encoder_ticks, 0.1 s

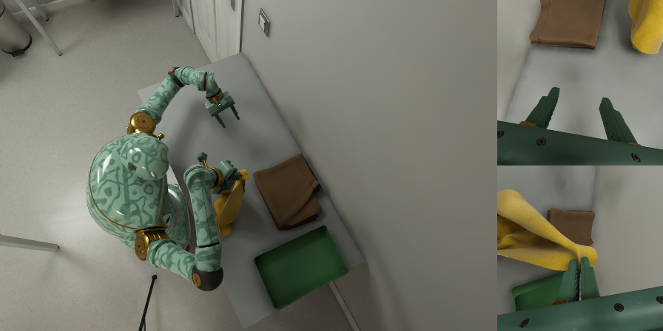R joints 153 32 -79 113 -116 111 -74, 479 -74 1156, 63 18 -76, 62 48 62, 5. L joints 84 58 -27 123 135 -116 21, 505 223 1007, 38 -48 -79, -92 -27 -28, 60. Torso joints 151. Base. Camera 391 -391 2224, 12 31 -94, 98 -19 6
3784,2417,1149,3330,731,3307,1210,5,3004,2703,1741,3450,3585,725,2281,60,151,0,0,2048

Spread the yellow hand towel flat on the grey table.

3805,2408,1157,3303,720,3307,1222,4,3004,2703,1741,3450,3584,725,2281,60,151,0,0,2048
